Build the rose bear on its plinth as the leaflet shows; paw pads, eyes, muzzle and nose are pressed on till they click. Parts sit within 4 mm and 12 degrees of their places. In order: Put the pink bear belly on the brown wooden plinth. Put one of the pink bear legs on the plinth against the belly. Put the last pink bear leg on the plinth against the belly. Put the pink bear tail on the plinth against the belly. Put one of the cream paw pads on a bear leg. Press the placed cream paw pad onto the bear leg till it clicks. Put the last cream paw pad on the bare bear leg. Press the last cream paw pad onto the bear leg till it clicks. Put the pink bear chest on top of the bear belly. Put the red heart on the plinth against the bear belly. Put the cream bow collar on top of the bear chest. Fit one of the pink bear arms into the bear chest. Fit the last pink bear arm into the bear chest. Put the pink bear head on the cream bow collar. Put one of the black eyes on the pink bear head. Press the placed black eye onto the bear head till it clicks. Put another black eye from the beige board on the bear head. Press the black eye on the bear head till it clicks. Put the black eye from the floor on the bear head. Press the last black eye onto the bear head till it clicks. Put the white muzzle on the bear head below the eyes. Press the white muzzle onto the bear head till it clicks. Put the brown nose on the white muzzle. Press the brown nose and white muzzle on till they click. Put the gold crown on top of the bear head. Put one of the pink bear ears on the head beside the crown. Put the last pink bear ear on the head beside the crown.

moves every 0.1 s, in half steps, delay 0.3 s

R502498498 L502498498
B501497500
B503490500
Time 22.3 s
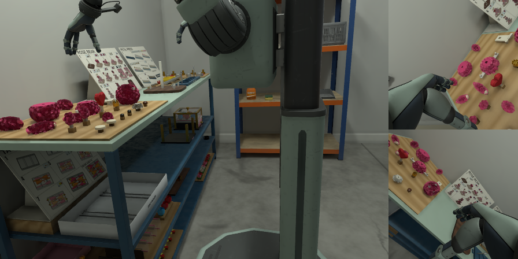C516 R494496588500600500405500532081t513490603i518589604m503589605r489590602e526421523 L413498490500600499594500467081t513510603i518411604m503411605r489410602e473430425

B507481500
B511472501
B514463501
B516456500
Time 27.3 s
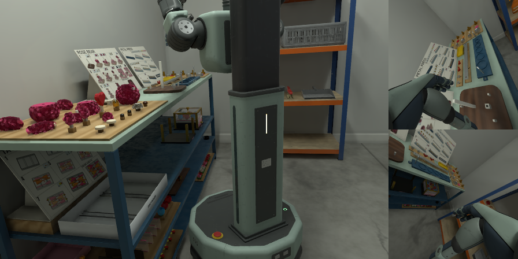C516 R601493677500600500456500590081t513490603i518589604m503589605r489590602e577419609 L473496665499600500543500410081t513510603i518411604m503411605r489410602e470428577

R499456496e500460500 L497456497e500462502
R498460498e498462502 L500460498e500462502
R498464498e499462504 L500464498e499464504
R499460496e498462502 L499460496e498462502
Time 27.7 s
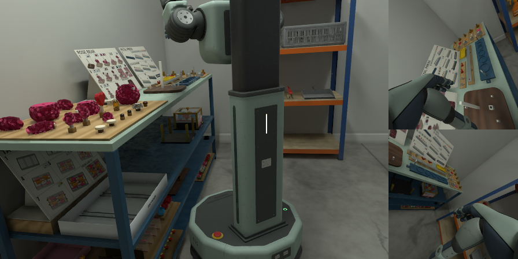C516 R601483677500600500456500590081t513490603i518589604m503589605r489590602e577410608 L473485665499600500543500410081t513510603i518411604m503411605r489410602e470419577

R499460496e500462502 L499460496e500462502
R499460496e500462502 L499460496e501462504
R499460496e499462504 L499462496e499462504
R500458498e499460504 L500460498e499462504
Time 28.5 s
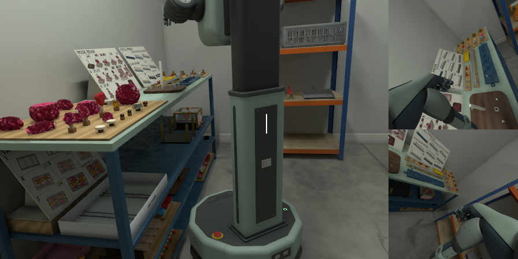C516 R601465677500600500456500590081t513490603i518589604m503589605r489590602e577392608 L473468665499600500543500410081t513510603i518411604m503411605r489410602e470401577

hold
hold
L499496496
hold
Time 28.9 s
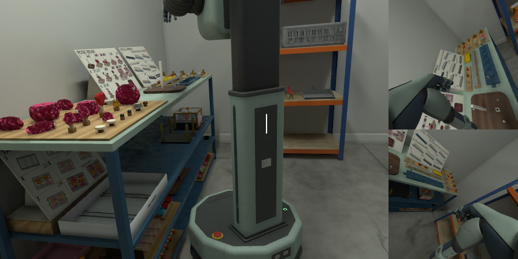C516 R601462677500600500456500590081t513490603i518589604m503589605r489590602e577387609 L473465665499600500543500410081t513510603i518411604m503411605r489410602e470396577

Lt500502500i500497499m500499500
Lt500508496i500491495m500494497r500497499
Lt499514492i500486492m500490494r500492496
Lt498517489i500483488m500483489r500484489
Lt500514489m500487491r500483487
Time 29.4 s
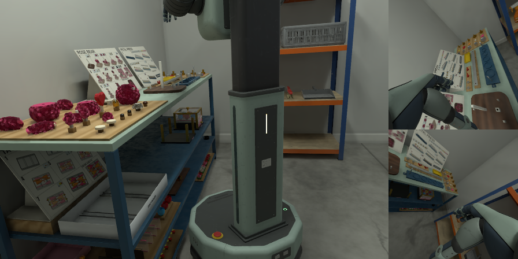C516 R601462677500600500456500590081t513490603i518589604m503589605r489590602e577387609 L473465665499600500543500410081t513511603i518411604m503410605r489410602e470396577

Li500491491m500491493
Lm500494495r500493494
hold
Li500499499
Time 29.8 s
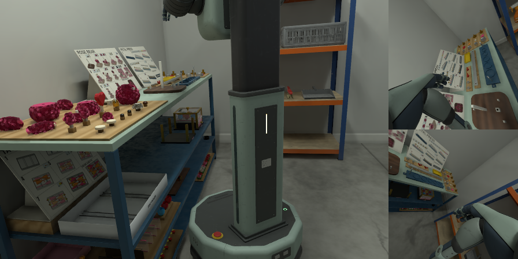C516 R601462677500600500456500590081t513490603i518589604m503589605r489590602e577387609 L473465665499600500543500410081t511528593i518395595m503395596r489396593e470396577

R494502499502498502500 L490504490502498500500
R488508501503496503500e493504516 L480508482504494499500
R482514502505494503500e488510527 L470514474506492499500
R476518503507494505500e485512532 L460518468510490500500
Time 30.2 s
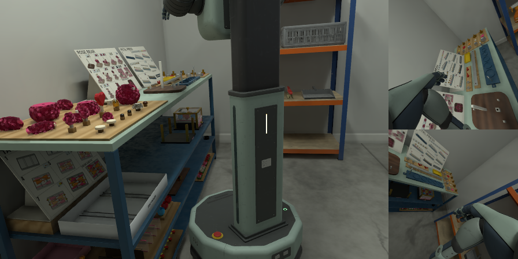C516 R601462677500600500456500590081t513490603i518589604m503589605r489590602e577387609 L473465665499600500543500410081t512531589i518390590m503390591r489389588e470396577

R466524505508490508500e485516536 L448524458512486499500
R461530509510488510500e495516534 L437530448514482499500
R459536511512488510500 L432536441516482499500
R457538511512486510500e518508525 L431536437516480499500
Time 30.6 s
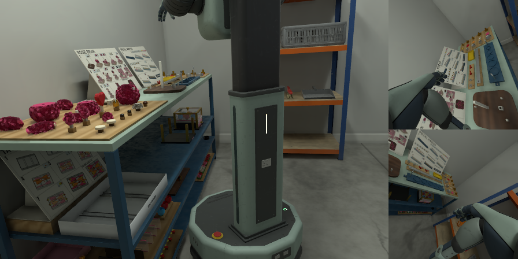C516 R597465679497600503453496588081t513490603i518589604m503589605r489590602e575389613 L467468661499600505549504413081t512531589i518390590m503389591r489389587e464396573

R457536511513486512500e524508525 L431536437516480499500
R457536511513486512500e523514532 L431538439516480500500
R457538511512486510500 L429536440516480500500
R458536513512486510500 L427534440516480499500
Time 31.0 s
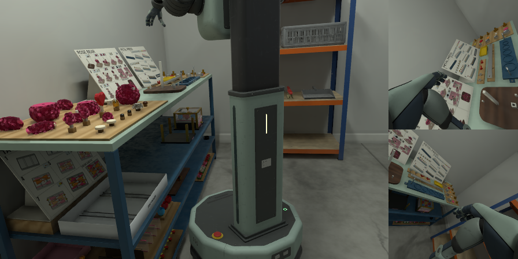C516 R587473682489599511445485582081t513490603i518589604m503589605r489590602e576392620 L453475649499599516561514422081t512531589i518390590m503389591r489389587e453397563

R457536511513486512500 L427536440516480499500
R459536511513486512500e533526538 L429538440516480499500
R459536511511486512500e544526533 L430538442516480499500
R457538511513486512500e541530536 L428538442516480500500
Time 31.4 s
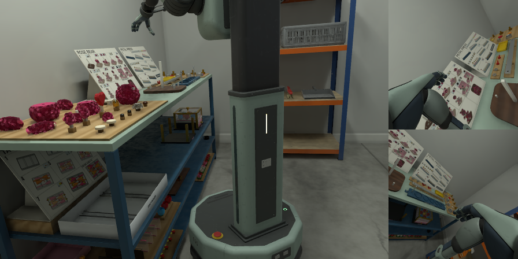C516 R578481685479596518438473574081t513490603i518589604m503589605r489590602e581395627 L437484636496596529572523434081t512531589i518390590m503389591r489389587e442402553

R457538511512486510500e539538539 L427538440516480500500
R457538511512486510500e534544542 L429536440516480499500
R463534510510488510500e534542535 L441532445514482499500e472572420
R469528509508490508500e539538526 L453528453512484497500e507498468
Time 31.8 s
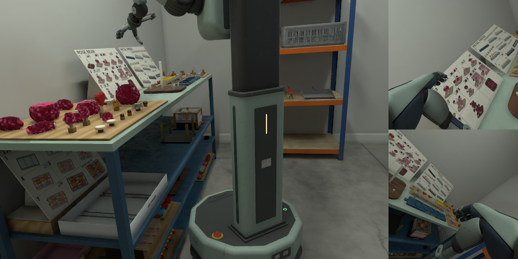C516 R567490688469592524434461564081t513490603i518589604m503589605r489590602e589402635 L421492624491591540581530449081t512531589i518390590m503389591r489389587e430413540

R474526510510490508500e530540526 L457522452510484498500e528446508
R472530512510490510500 L455518442510482498500e531440520
R466536514510488510500e522558536 L450520429511480494500e524458515
R458538513512486510500e530566534 L448518419510480492500e516472509
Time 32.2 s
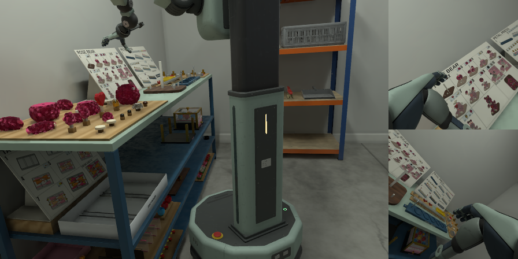C516 R558497691460587528431452554081t513490603i518589604m503589605r489590602e597410643 L407500612487587548587533464081t512531589i518390590m503389591r489389587e425424524

R455538512513486512500 L448518413510480490500e513480512
R457538511513486512500 L450516413510480490500e507486523
R457538511511486512500e500572529 L453516416510480492500e501492533
R458536513511486512500e507574521 L451516419508478492500e494502538
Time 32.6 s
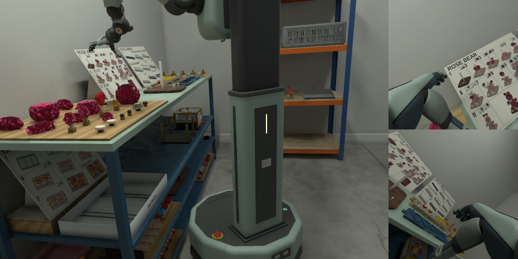C516 R550505695451582531431442543081t513490603i518589604m503589605r489590602e603423650 L396504598483584552593531480081t512531589i518390590m503389591r489389587e430414527

R460536515511488512500e498576521 L453518416508478490500e489510541
R458536513511488512500e496578517 L453518414510480490500e483518543
R456536514509486512500e490580512 L449518417510480492500e480528537
R456534516507486513500e480582511 L449518417510478492500e480530511
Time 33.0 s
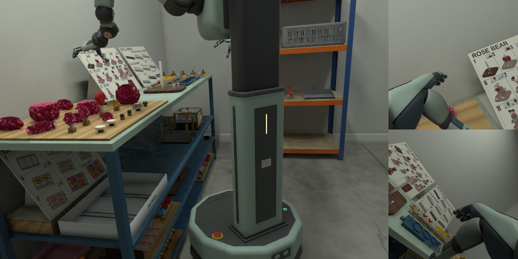C516 R539513698441574531432433530081t513490603i518589604m503589605r489590602e603439656 L385508579481581555597525497081t512531589i518390590m503389591r489389587e431412533

R454532516507488513500e479584505 L451518415508478490500
R452530517507488513500e481590498 L452518412508480490500
R454530516507488513500e478598493 L452520412508480492500
R454530516507488515500e466604485 L453520414510478492500
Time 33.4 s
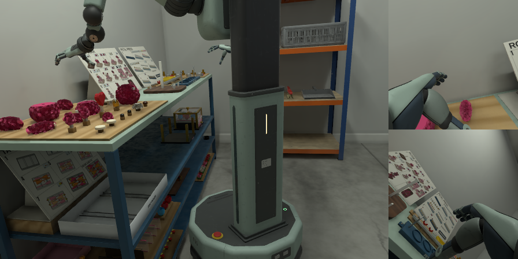C516 R529521701431566529436425519081t513490603i518589604m503589605r489590602e601457659 L373512561478579557597517514081t512531589i518390590m503389591r489389587e427417539

R453528519507488515500e451612474 L455518418508480492500
R460524515506490511500e445608463 L464514430507484492500
R471518508504492509500e440602452 L474508446505486495500e487524499
R479512509505496505500e438584452 L481504459503488497500e490520508
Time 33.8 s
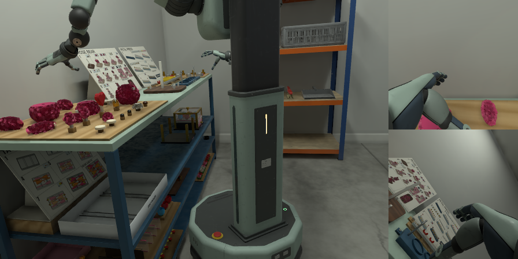C516 R518528705422557525443418508081t513490603i518589604m503589605r489590602e595478658 L362516541474576559595508530081t512531589i518390590m503389591r489389587e424424531

R492514510503500503500e444556461 L485504470503492497500
R497510505501500504500e466528477 L491502479502494498500
R500506500501498504500e488510490 L495500485
R498500500 L498498490500498500500
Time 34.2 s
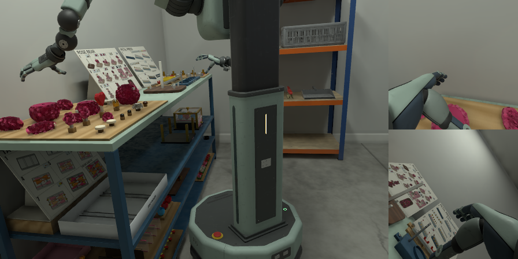C516 R509533707417551521448414501081t513490603i518589604m503589605r489590602e583499648 L355519529471575560591502541081t512531589i518390590m503389591r489389587e421430529

hold
hold
hold
hold
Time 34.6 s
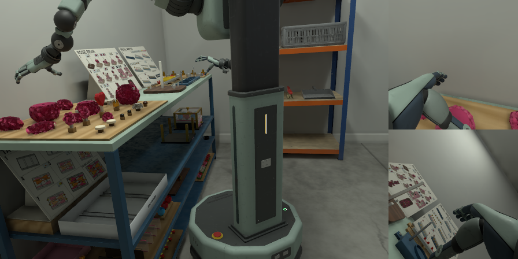C516 R508535708415549521450413501081t513490603i518589604m503589605r489590602e578503645 L353519525471575560590501543081t512531589i518390590m503389591r489389587e421431528

hold
R505496497 L504496499
R505494497 L506494499
hold
hold
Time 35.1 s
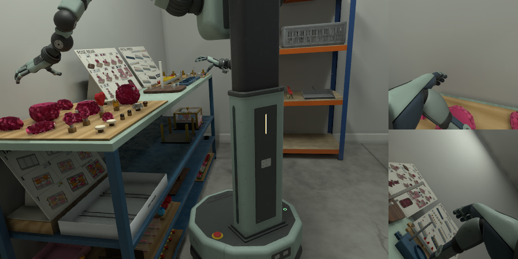C516 R508534708415549521450413501081t513490603i518589604m503589605r489590602e578503645 L353520525471575560590501543081t512531589i518390590m503389591r489389587e421431528

R503498497
hold
L502504498
L502516498
L501530496
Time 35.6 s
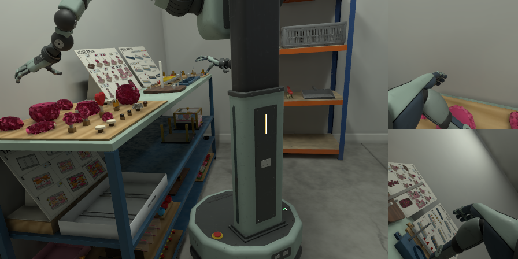C516 R509534708415549521450413501081t513490603i518589604m503589605r489590602e579503645 L353519525471575560590501543081t512531589i518390590m503389591r489389587e421431528

L499542494
L498548492
L498550492
L498544492
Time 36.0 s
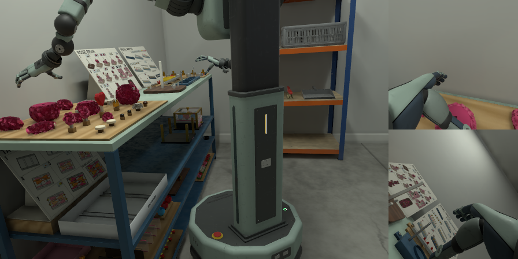C516 R509534708415549521450413501081t513490603i518589604m503589605r489590602e579503645 L353524525471575560590501543081t512531589i518390590m503389591r489389587e420434526

L501532494
L502520498
L502512500
L502508500
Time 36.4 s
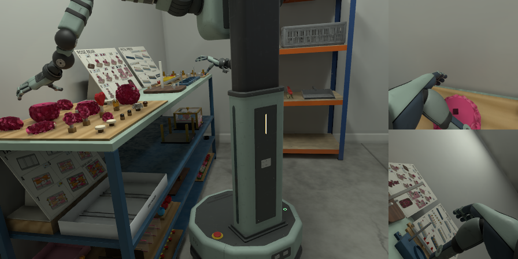C516 R509534708415549521450413501081t513490603i518589604m503589605r489590602e579503645 L352535523471575560590501543081t512531589i518390590m503389591r489389587e419443521

L502502498502500500500
hold
hold
hold
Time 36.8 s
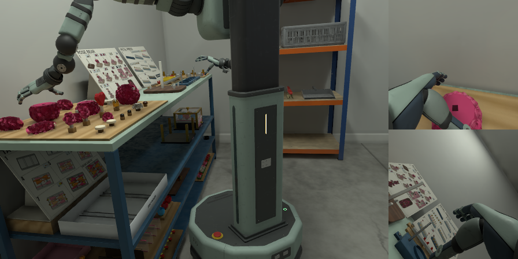C516 R509534708415549521450413501081t513490603i518589604m503589605r489590602e579503645 L352538523471575560590501543081t512531589i518390590m503389591r489389587e419446519

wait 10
L504510499
L503522497
L502532498
L500536498
